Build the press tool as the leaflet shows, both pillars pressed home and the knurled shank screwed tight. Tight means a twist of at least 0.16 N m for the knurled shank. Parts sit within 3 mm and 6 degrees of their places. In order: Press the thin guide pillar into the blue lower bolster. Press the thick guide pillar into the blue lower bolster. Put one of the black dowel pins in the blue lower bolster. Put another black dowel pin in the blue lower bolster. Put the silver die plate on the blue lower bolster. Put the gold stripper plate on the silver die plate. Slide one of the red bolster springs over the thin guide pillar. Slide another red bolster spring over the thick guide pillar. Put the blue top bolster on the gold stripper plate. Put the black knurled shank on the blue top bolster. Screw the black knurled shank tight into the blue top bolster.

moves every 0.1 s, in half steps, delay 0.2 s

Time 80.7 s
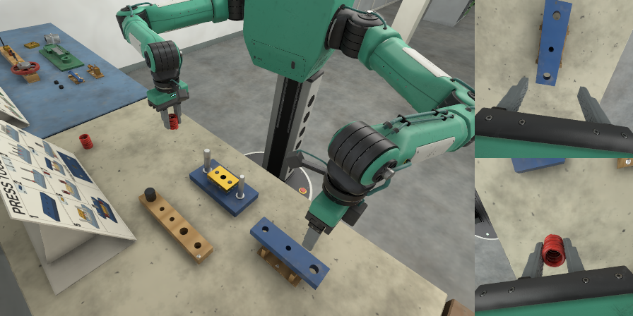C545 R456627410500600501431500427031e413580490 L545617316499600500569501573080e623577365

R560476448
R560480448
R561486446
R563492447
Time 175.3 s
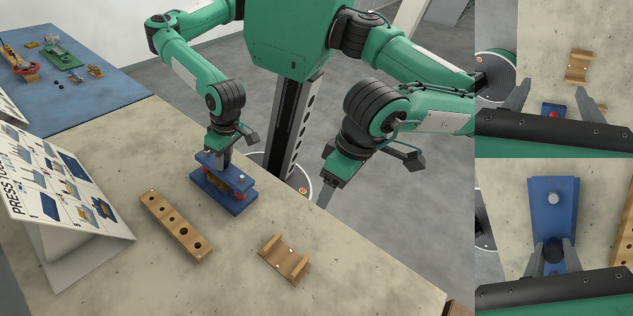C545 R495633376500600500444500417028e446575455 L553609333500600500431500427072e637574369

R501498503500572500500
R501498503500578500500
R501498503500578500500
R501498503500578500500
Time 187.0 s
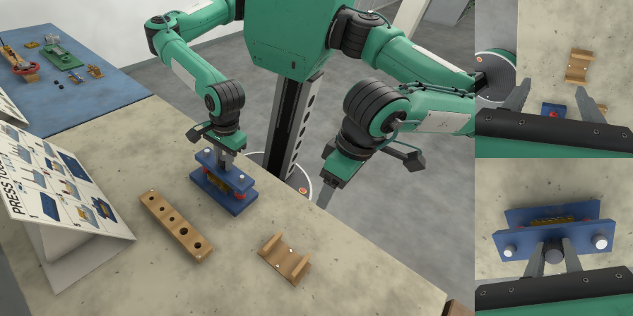C545 R495634375501600500433500574028e445576455 L553609333500600500431500427072e637574369

R501498503500578500500
R499498502500578500500
R499498502500578500500
R499498502500578500500
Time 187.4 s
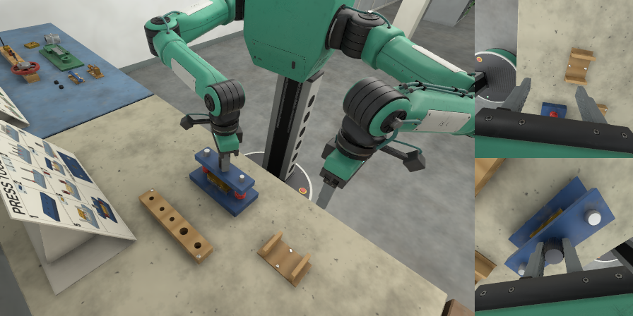C545 R495634375501600500486500599028e445576455 L553609333500600500431500427072e637574369

R501498503500578500500
R500498504500580500500
R500498504500562500500
R499498502500528500500
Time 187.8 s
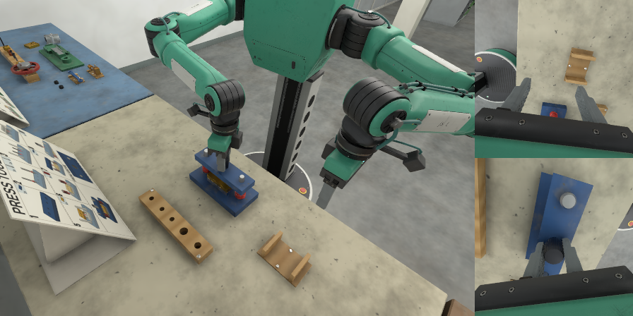C545 R495634375501600499545500589028e445577455 L553609333500600500431500427072e637574369

hold
hold
hold
R499498502500500500515
hold
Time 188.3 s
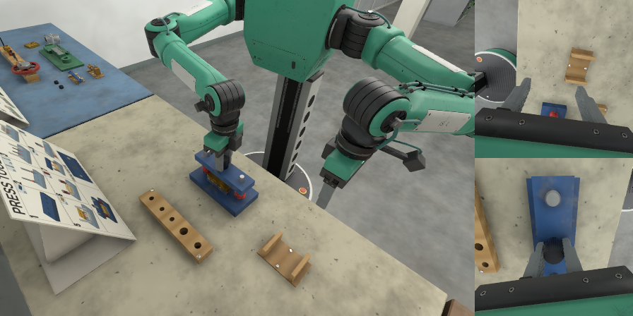C545 R495634375501600500556500583028e445577455 L553609333500600500431500427072e637574369

hold
R500498504
hold
hold
hold
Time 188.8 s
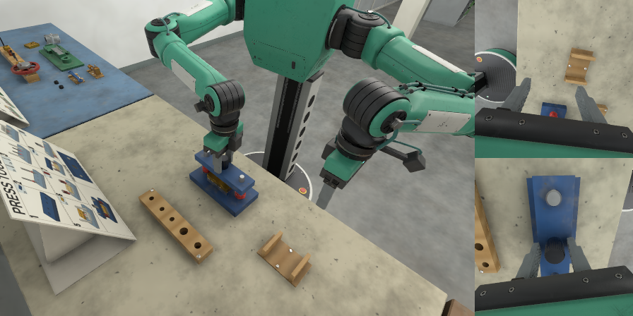C545 R495634375501600500556500583043e445577455 L553609333500600500431500427072e637574369

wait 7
R501498503500486500500
R501498503500462500500
R500498504500444500500
R500498504500440500500
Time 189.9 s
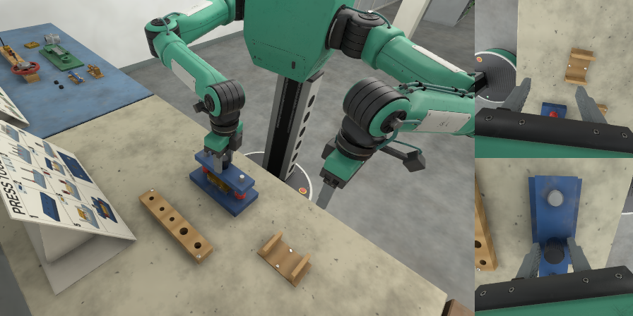C545 R495634375501600500544500590043e446577455 L553609333500600500431500427072e637574369

R500498504498440499500
R499498502498440499500
R499496502500440500500
R501496503500438500500
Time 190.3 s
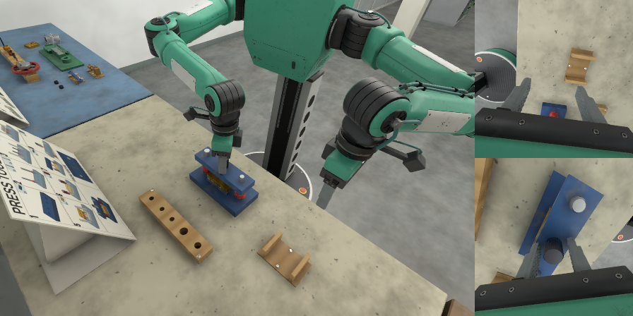C545 R495634375501600500500500600043e445577455 L553609333500600500431500427072e637574369

R500498504500440500500
R500498504500440500500
R501498503498440499500
R501498503498438499500
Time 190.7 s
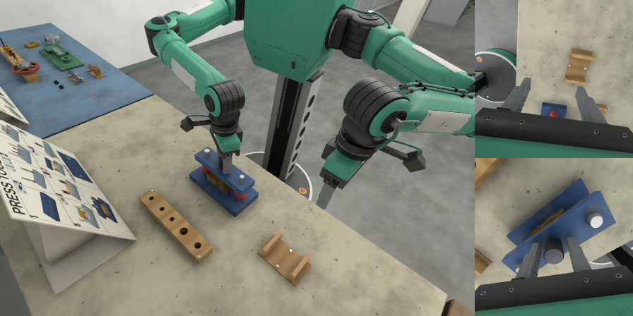C545 R495634376501600501455500589043e446576455 L553609333500600500431500427072e637574369

R498498504500440500500
R498498504500440500500
R501498503500440500500
R501498503500440500500
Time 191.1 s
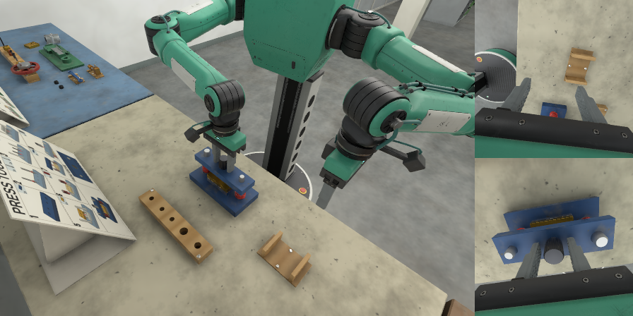C545 R495634375501600501419500559043e446575455 L553609333500600500431500427072e637574369

R498498504500440500500
R498498504498438499500
R498498504498438499500
R500498504499440502500
